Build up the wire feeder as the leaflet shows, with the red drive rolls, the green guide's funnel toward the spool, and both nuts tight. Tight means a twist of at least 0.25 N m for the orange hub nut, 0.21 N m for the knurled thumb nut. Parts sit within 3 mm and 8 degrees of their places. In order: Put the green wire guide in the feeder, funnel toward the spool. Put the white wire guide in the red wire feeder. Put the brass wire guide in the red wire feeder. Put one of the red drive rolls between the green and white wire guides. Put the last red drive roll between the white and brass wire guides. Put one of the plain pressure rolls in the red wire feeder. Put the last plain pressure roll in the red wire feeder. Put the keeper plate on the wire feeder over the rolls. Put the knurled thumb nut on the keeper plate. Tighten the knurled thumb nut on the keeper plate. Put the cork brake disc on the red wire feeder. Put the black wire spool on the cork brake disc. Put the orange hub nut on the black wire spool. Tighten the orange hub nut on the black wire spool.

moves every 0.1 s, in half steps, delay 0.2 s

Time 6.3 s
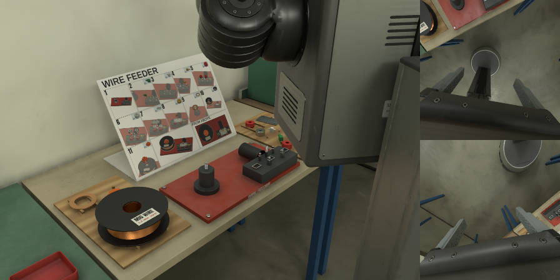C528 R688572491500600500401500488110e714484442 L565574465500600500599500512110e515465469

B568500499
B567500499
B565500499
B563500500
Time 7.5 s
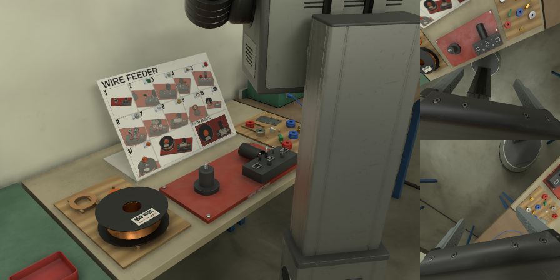C528 R680572557500600500401500488110e707483504 L557574532500600500599500512110e507465531

B500500531
R495500507 L494502503 B499500544
R491500509 B500500555
B500500564
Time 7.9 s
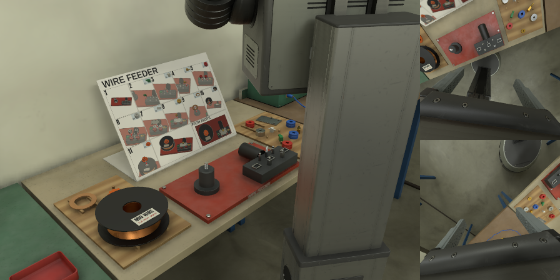C528 R674572562500600500402500482110e702484515 L553574530500600500598500518110e501465526

B500500570
L497498496 B500500575
R499498496 B500500576
B500500576
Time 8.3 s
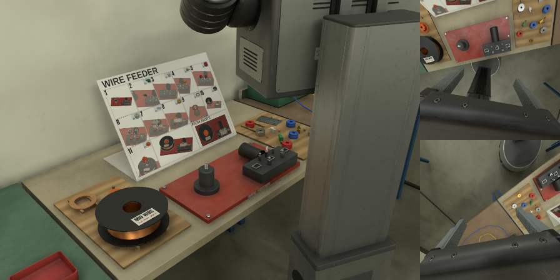C528 R645572585500600500408500460110e686483542 L535574526500600500592500540110e487465512

B500500573
B500500568
B500500559
B500500551
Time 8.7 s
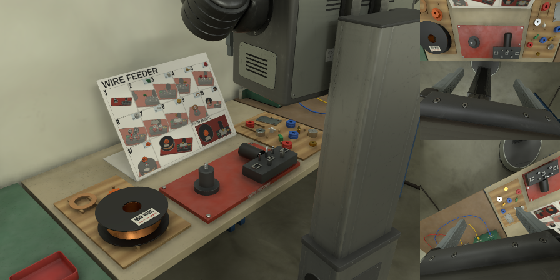C528 R615572599500600500419500441110e664483566 L520574518500600500581500559110e476465493

R504498497 B500500539
L504500499 B500500526
R504500499 L504500501 B500500512
R506502501
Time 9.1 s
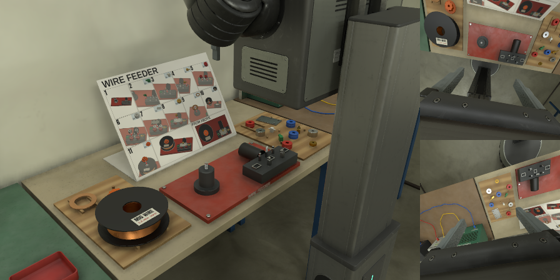C528 R597572603500600500426500432110e649483577 L512574511500600500574500568110e472465482

hold
hold
hold
hold
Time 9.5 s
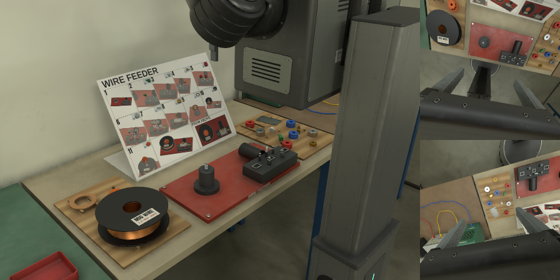C528 R596572604500600500427500431110e649483578 L512574511500600500573500569110e472465482

hold
hold
hold
hold
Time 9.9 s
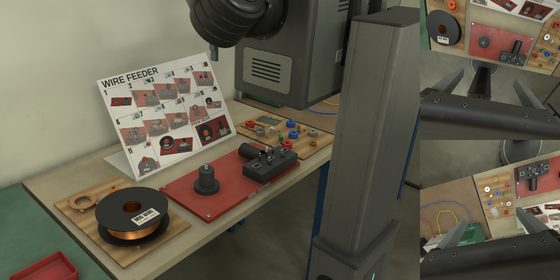C528 R596572604500600500427500432110e649483578 L512574511500600500573500569110e472465482

R502500500
R504504501500498500500
R508508503500496502500
R515516506501494504500e522518495
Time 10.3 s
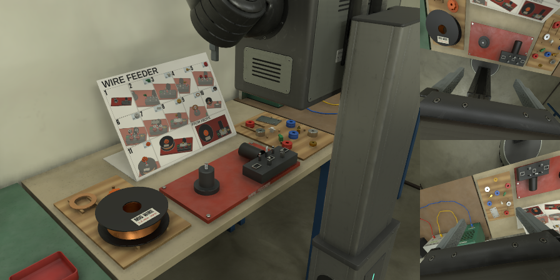C528 R597572604500600500427500431110e649484578 L512574511500600500573500569110e472465482

R523524507499490506500e529524494
R529532508499488508500e533532493
R531540508499484508500e539542493
R531552506499480508500e540552495
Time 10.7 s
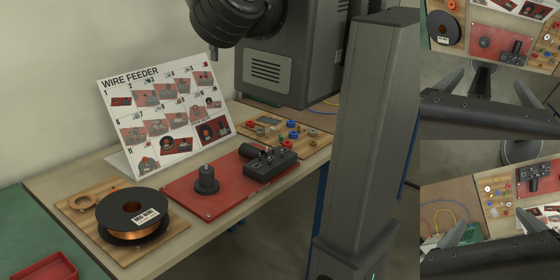C528 R600576605497600499431497427110e655489577 L512574511500600500573500569110e472465482

R529562502499476510500
R522572497499472510500
R515582494500468512500e532578500
R509592489500462512500e527588502
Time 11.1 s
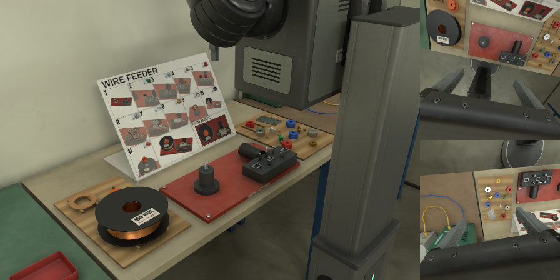C528 R607589606489599497446491416110e663501576 L512574511500600500573500569110e472465482

R496598484500458512500e515592508
R483602478501452510500e506594513
R468604474504446512500e495598519
R455604470504440512500
